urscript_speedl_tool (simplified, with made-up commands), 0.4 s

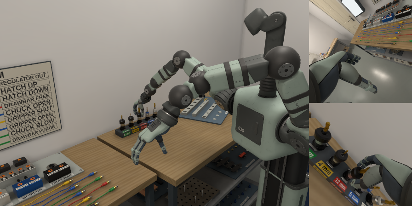R -111 627 1498, 1 100 0, -70 1 71, 41, tips 13 12 104, 20 66 105, 5 66 105, -9 34 55. L -24 424 689, 0 100 0, 93 0 37, 81, tips 13 10 103, 18 -89 104, 3 -89 105, -11 -90 102. Base. Camera 1579, -1 35 94, 100 3 0

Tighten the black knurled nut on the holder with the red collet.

right: speedl(in_tool([0.003, 0.001, 0.002, -0.01, 0.02, -2.09]), a=5)
right: rq_move(131)
right: set_thumb([0.000, 0.006, 0.000])
right: set_index([0.000, -0.003, 0.000])
right: set_middle([0.000, -0.004, 0.000])
right: set_ring([0.000, 0.000, 0.000])
left: speedl(in_tool([0.000, 0.000, 0.000, 0.00, 0.00, 0.00]), a=5)
left: rq_move(0)
left: set_thumb([0.000, 0.000, 0.000])
left: set_index([0.000, 0.000, 0.000])
left: set_middle([0.000, 0.000, 0.000])
left: set_ring([0.000, 0.000, 0.000])
set_base([0.000, 0.000, 0.000])
